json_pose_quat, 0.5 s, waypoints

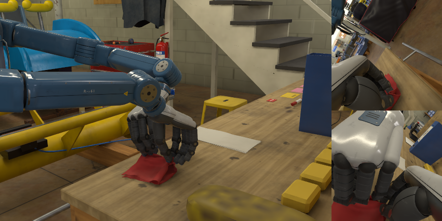R 801 -405 911, 1 2 -100, 80 60 2, 0, tips 24 63 174, 30 82 179, 6 77 177, -17 74 173, -39 77 155. L 737 -328 908, 14 -30 -94, 80 60 -7, 0, tips 22 -60 175, 30 -79 178, 6 -75 176, -18 -72 172, -39 -74 155. Camera 681 -1382 1345, 10 96 -28, 99 -11 -1
{"right": {"position": [0.801, -0.405, 0.911], "rotation": [0.000, -0.444, -0.896, -0.009], "gripper": 0.000, "thumb": [0.024, 0.063, 0.174], "index": [0.030, 0.082, 0.179], "middle": [0.006, 0.077, 0.177], "ring": [-0.017, 0.074, 0.173], "little": [-0.039, 0.077, 0.155]}, "left": {"position": [0.737, -0.328, 0.908], "rotation": [0.129, 0.437, 0.884, -0.104], "gripper": 0.000, "thumb": [0.022, -0.060, 0.175], "index": [0.030, -0.079, 0.178], "middle": [0.006, -0.075, 0.176], "ring": [-0.018, -0.072, 0.172], "little": [-0.039, -0.074, 0.155]}}

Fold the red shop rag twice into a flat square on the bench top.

{"right": {"position": [0.818, -0.390, 0.893], "rotation": [-0.002, -0.446, -0.895, -0.013], "thumb": [0.024, 0.078, 0.167], "index": [0.029, 0.067, 0.173], "middle": [0.006, 0.073, 0.175], "ring": [-0.017, 0.075, 0.173]}, "left": {"position": [0.755, -0.313, 0.890], "rotation": [0.130, 0.437, 0.885, -0.100], "thumb": [0.023, -0.067, 0.173], "index": [0.029, -0.071, 0.176], "middle": [0.006, -0.074, 0.176]}}
